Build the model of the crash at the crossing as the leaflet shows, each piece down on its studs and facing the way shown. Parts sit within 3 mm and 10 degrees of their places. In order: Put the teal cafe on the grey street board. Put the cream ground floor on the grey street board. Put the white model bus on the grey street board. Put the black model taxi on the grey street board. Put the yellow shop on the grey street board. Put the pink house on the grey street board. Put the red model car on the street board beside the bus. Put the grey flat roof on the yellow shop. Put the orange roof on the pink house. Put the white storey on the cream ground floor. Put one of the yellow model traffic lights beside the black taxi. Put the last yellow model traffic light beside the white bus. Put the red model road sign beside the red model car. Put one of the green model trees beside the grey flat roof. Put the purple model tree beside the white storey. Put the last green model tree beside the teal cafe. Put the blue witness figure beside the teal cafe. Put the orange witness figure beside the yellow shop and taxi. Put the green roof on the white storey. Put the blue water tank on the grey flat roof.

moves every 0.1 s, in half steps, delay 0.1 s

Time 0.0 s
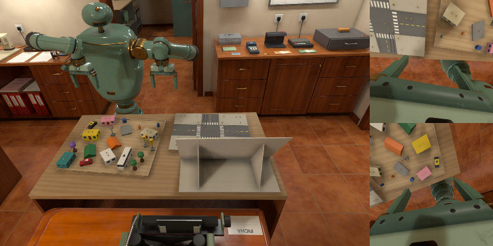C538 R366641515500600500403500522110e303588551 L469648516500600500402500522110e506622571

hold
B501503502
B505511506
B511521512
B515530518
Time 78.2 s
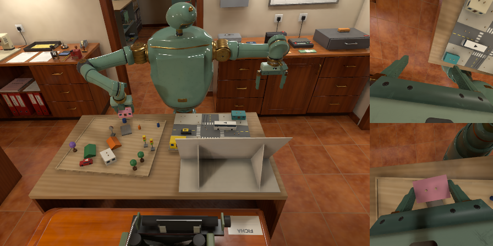C538 R410686521495591542600501510078e359627545 L603648504500600500400500503110e629622565

R610500508499508498500
R610500508499508498500e555528430
R608500507501508498500
R608500505501508498500
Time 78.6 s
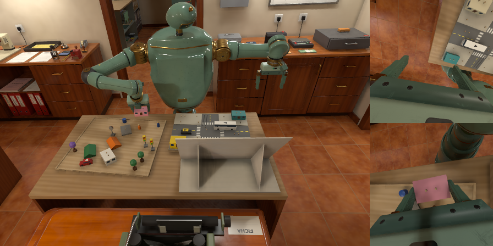C538 R433686522497591542600501504078e369633530 L603648504500600500400500503110e629621565

R610500506501508498500
R610500506501508498500
R608500507501508498500
R610500506499508498500
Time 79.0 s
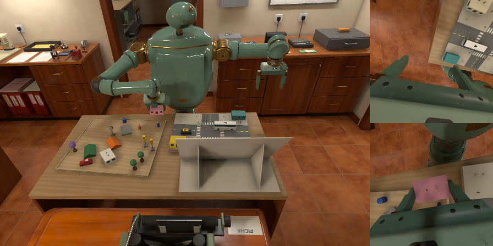C538 R456686523499591542600501499078e386640516 L603648504500600500400500503110e629621565

R610504506499508498500
R606508507501508498500
R597514507501506498500
R575520505499506498500
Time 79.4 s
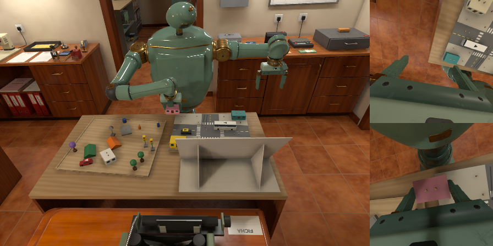C538 R478687524502591542600501494078e406646508 L603648504500600500400500503110e629621565

R549524502
R524518502
R508508500
hold
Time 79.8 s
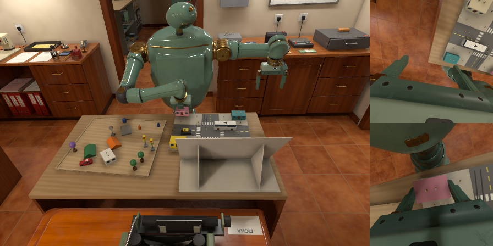C538 R490691525503591542600500491078e416650506 L603648504500600500400500503110e629621565

hold
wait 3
R499506502
R499512502
R499512502
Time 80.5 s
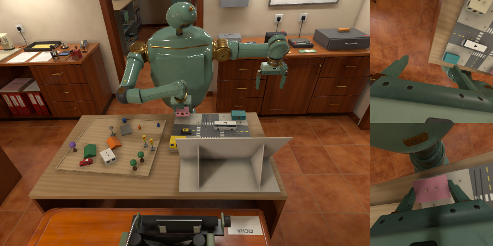C538 R490692525504591542600500491078e416650506 L603648504500600500400500503110e629621565

R499508502
R500508500
R500508500
R500510500
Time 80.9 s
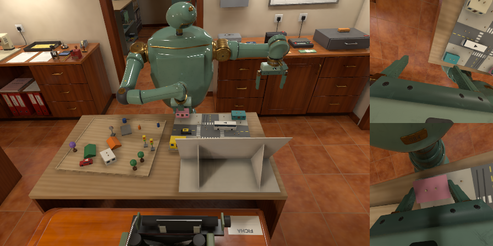C538 R490695525504591542600500491078e416651507 L603648504500600500400500503110e629621565

R500510500
R500506500
hold
hold
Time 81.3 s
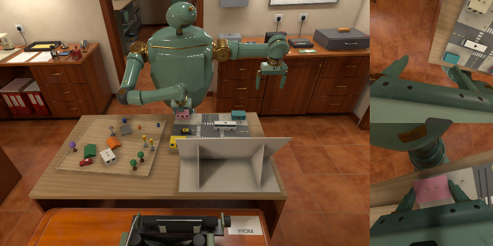C538 R490696525503591542600501491078e416652507 L603648504500600500400500503110e629621565

R500498500500500500500
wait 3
R500500500500500500514
R500500500500500500513
hold
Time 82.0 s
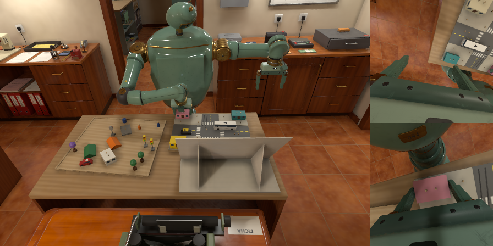C538 R490696525503591542600501491091e417652507 L603648504500600500400500503110e629621565

hold
R499494502
R499482502
R496468499499498498500
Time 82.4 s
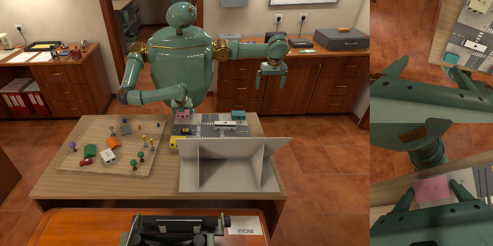C538 R490696525503591542600501491091e417652507 L603648504500600500400500503110e629621565

R489454495498498499500
R473454483496498501500
R449470464492496500500
R427486448487494501500
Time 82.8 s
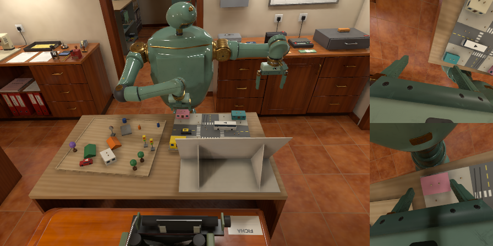C538 R486687522503592540600500493091e414646505 L603648504500600500400500503110e629621565

R415496439485492502500
R412500434483492502480
R410502433483492502500
R410500433484492500500
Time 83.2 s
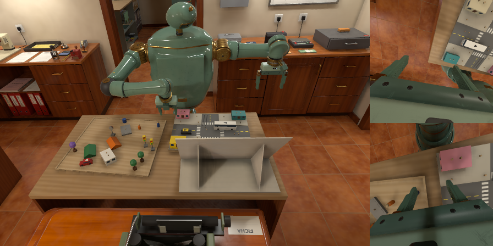C538 R468686509501596529600500498071e399638508 L603648504500600500400500503110e629621565

R409500435484492500500
R410500433483492502500
R410500433483492502500
R412500434484490500500
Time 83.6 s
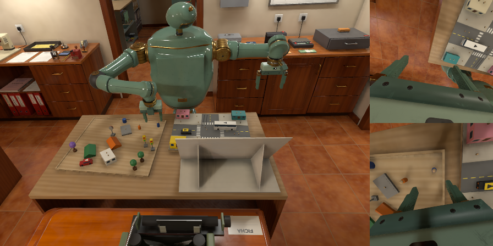C538 R448686494500598518600500504071e385631515 L603648504500600500400500503110e629621565

R410500433482492499500
R412500434482492499500
R410498431484492500500
R410498431484492500500
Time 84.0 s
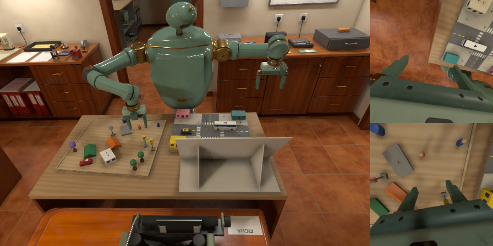C538 R429687480500600505599500511071e375627523 L603648504500600500400500503110e629621565

R412500434482492497500
R412500434482492497500
R412498434484492498500
R414498432484492498500
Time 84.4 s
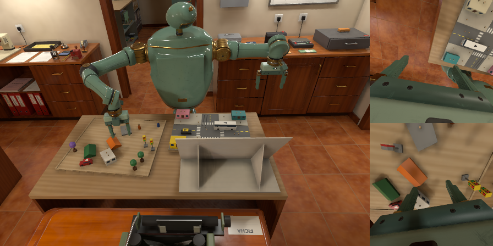C538 R409686466502600493599500517071e369626529 L603648504500600500400500503110e629621565

R414500432482492497500
R412500432482492497500
R412502432483494495500
R414510434483494495500
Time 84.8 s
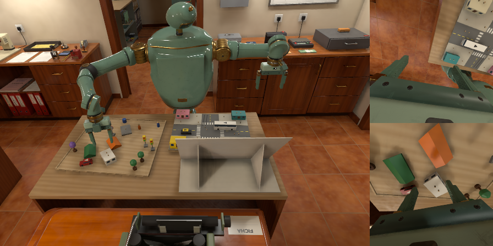C538 R390686452504598482597500523071e368627531 L603648504500600500400500503110e629621565

R420520436483492495500
R432528445486494498500
R454536463490496499500
R476534479494498498500
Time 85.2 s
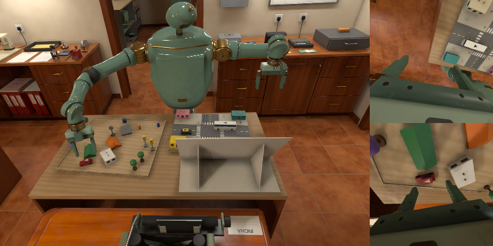C538 R373691440508596472596500527071e371630527 L603648504500600500400500503110e629621565

R494520490496500499500
R501508498
hold
hold
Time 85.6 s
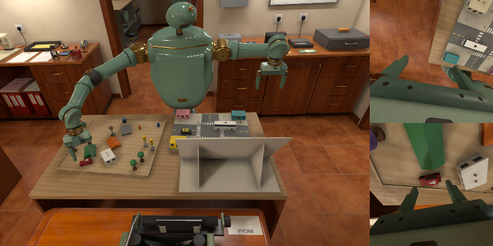C538 R371695438509595470596500528071e373633525 L603648504500600500400500503110e629621565

hold
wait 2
R500506500
R501514498
R501524498
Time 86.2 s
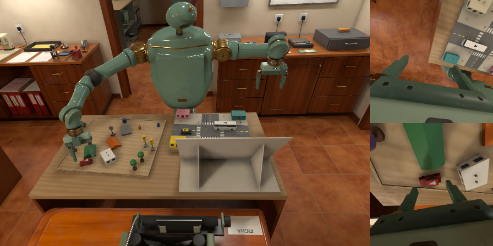C538 R371696438508595470596500528071e373633525 L603648504500600500400500503110e629621565

R498530499
R498524501
R499514502
R502506501
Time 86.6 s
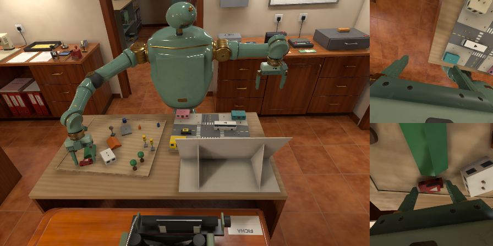C538 R371701438508595470596500528071e375635525 L603648504500600500400500503110e629621565

hold
hold
R499500502500500500477
hold
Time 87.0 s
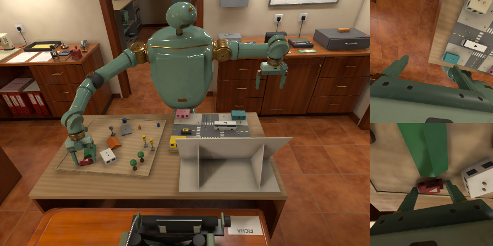C538 R372702438508595470596500528071e375636524 L603648504500600500400500503110e629621565

hold
R500498500
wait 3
R500484500
R501466502
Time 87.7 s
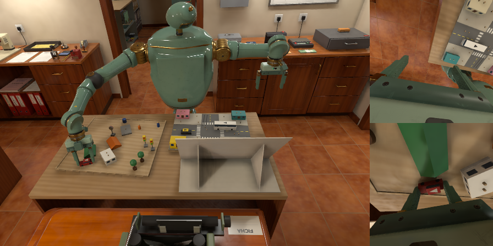C538 R371702438508595470596500528057e375636524 L603648504500600500400500503110e629621565

R505440505500498500500
R516420508500494500500
R541420517500486500500
R568432526500480500500
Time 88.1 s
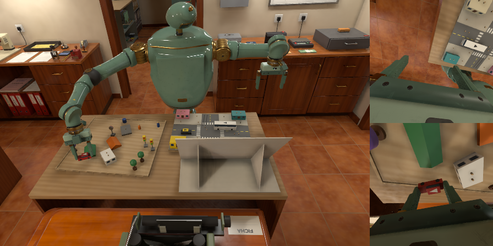C538 R373690438509595470596500530057e372631526 L603648504500600500400500503110e629621565

R587452533502474501500
R600470538502470499500
R603486539501468498500
R605496540501466498500
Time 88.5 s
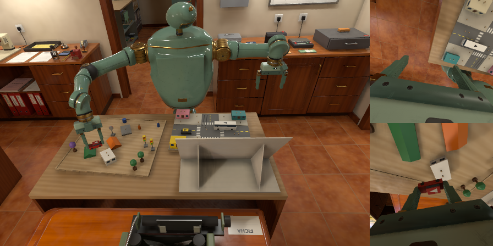C538 R390680444514595472589501546057e368626530 L603648504500600500400500503110e629621565

R605500542502466499500
R607500542502466501500
R607500540500466500500
R605500540501466498500
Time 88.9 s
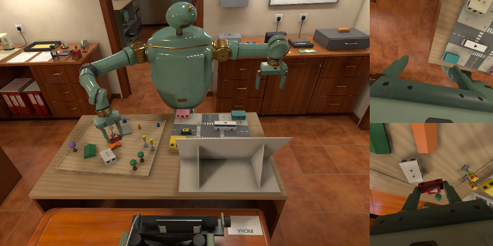C538 R413679452520595477575501566057e369626529 L603648504500600500400500503110e629621565

R603500541501468498500
R605500542500468500500
R605500542500466500500
R603500539501466498500
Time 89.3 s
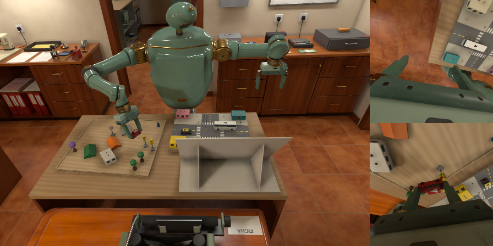C538 R435679460525595482557501582057e373627524 L603648504500600500400500503110e629621565

R603500539501468498500
R601498541500468500500
R601498541500468500500
R601498541501468498500
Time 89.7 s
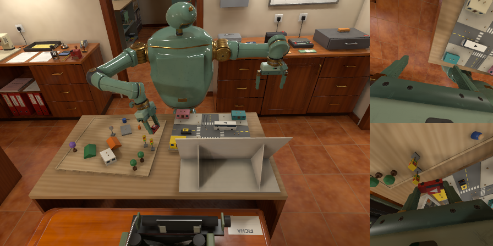C538 R457679468528595489535501594057e383628516 L603648504500600500400500503110e629621565

R601498541501468498500
R601498541500468500500
R601498541500468500500
R601500541500468500500
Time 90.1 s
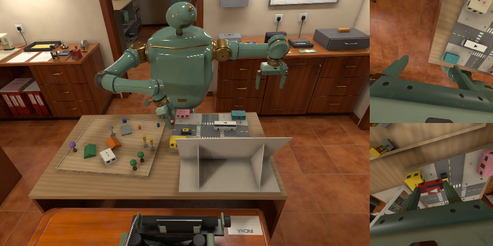C538 R479679477530595496512500599057e397628507 L603648504500600500400500503110e629621565

R599502540501468498500
R599502540501468498500
R597510540500470500500
R595522539500470500500
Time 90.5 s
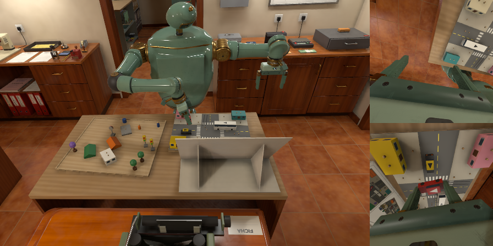C538 R501680485530595504488500599057e415628501 L603648504500600500400500503110e629621565

R585544532499474498500
R568560526499478498500
R539560516499488498500
R517550506501494498500
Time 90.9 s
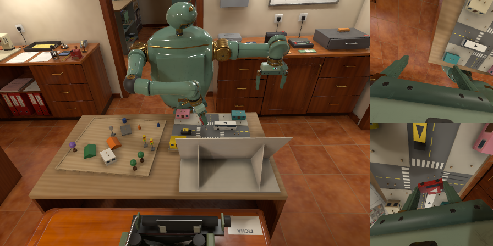C538 R520688492529595510469500595057e433632500 L603648504500600500400500503110e629621565

R504530501
R500510500
hold
R498500501
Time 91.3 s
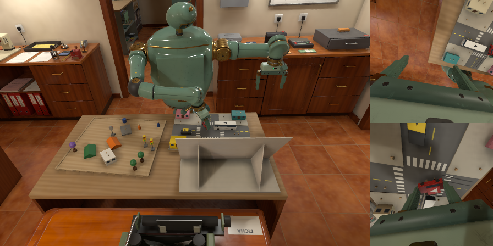C538 R522695493529595511466500594057e436636501 L603648504500600500400500503110e629621565

hold
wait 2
R500506500
R499514502498502499500
R501514502
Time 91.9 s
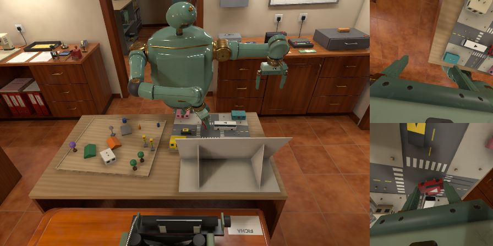C538 R522696493529595511466500594057e435637501 L603648504500600500400500503110e629621565

R500510500
R500508500
R500508500
R499510502
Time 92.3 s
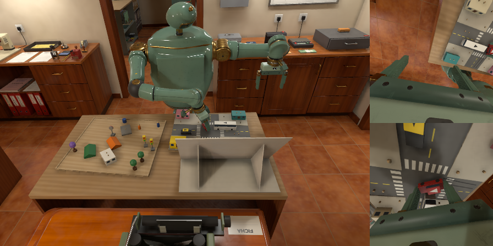C538 R522699493530595510467500594057e435638501 L603648504500600500400500503110e629621565

R499512502
R499508502
hold
hold
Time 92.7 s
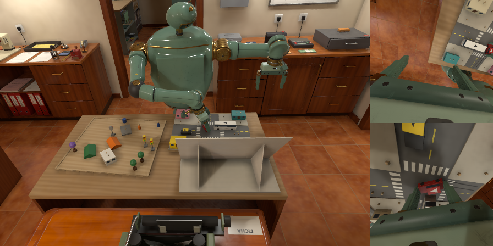C538 R522700493530595510467500594057e436639502 L603648504500600500400500503110e629621565

R500500500
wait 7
R500500500500500500514
R500500500500500500507
hold
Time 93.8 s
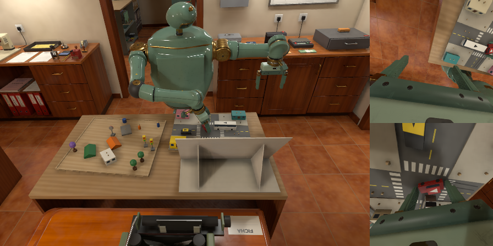C538 R522700493529595510467500594069e436639502 L603648504500600500400500503110e629621565

R499490502
R499478502
R489466503499500502500
R475456502
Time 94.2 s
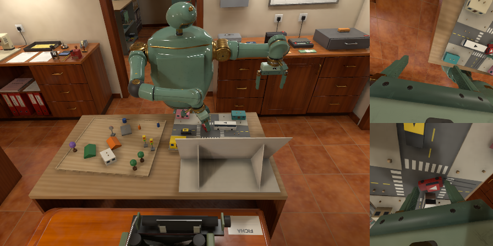C538 R522698493529595510467500594064e436638501 L603648504500600500400500503110e629621565

R446456502499500504500
R414466505498500508500
R395480506498500508500
R389490504498500508530
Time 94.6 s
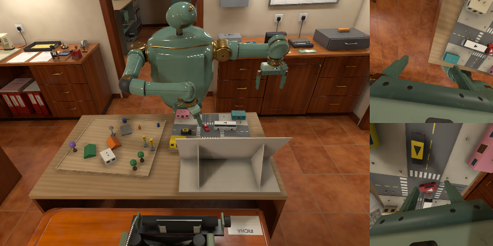C538 R508689494526596508467501594064e426631500 L603648504500600500400500503110e629621565

R387496506497500510500
R387500506497500510500
R387500506497500510500
R385500505499500510500
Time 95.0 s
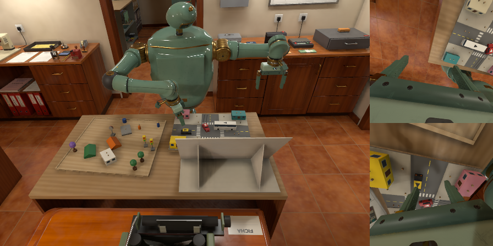C538 R485689495521598506467501594073e405627504 L603648504500600500400500503110e629621565

R385502505499500510500
R387502506497500510500
R387502506497502512500
R387500504497502512500
